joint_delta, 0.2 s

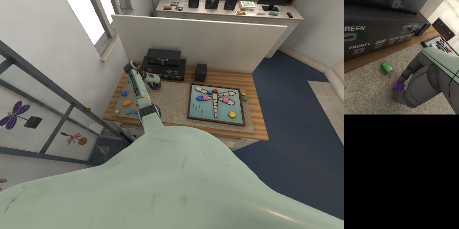R joints -30 43 59 -38 -103 89, 705 217 29, 1 0 -100, 38 -93 0, 10, tips 19 36 149, 21 77 151, 8 52 89, -13 49 79. Torso joints 566. Camera 93 7 747, 47 5 -88, 12 -99 0

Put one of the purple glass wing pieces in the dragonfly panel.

R500501496502501501490t501504499i501493498m500500500r500500500
